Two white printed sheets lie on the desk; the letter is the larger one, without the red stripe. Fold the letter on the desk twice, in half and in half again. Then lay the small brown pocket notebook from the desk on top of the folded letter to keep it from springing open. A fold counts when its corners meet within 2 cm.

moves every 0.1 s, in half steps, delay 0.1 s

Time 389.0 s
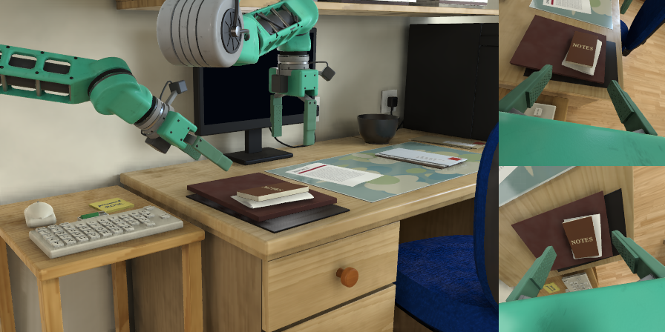C513 R522554540501600501553501415102e483498454 L483561514564562545557500418101e352495471

hold
hold
hold
hold
hold
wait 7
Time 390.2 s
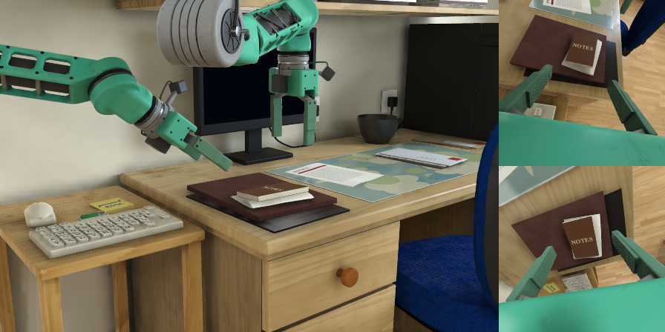C513 R522554540501600501553501415102e483498454 L483561514564562545557500418101e352495471

done
